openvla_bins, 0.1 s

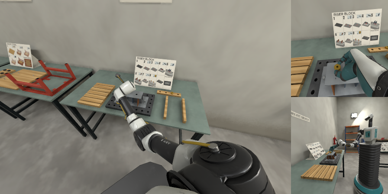R -168 -66 822, -54 32 78, 56 -56 61, 10, tips 16 30 124, 16 66 125, 6 45 63, -10 42 56, -22 41 51. Base. Head -32 42. Camera 636, 1 -73 -68

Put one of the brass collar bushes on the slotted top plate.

128 128 128 128 128 128 0 128 128 128 128 128 128 128 128 128 128 128 128 128 128 128 128 128 128 128 128
